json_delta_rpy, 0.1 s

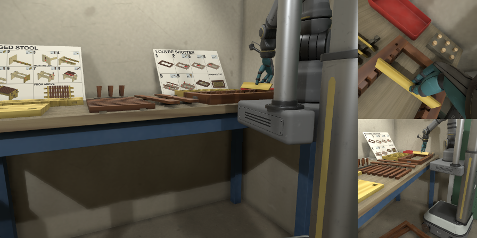R 392 2 867, 3 54 -84, 19 -83 -53, 2, tips 13 31 105, 18 45 106, 4 46 105. Base. Camera -605 500 893, 98 -13 -17, -14 -99 -2

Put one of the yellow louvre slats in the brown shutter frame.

{"arm": {"position": {"x": -0.9, "y": 0.7, "z": -1.3}, "rotation": {"roll": 0.0, "pitch": 0.9, "yaw": -0.5}, "grip": 0.00}}
